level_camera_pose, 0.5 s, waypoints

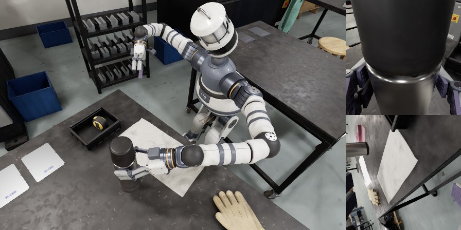R -151 665 887, -2 57 -82, 2 82 57, 120. L -136 627 352, -96 29 4, 4 0 100, 72. Camera 1683, 3 74 68, 100 -4 0
R462666472498557418502582557120 L466657338404529504504500600072

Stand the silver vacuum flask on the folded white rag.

L487658375406529519519500598062
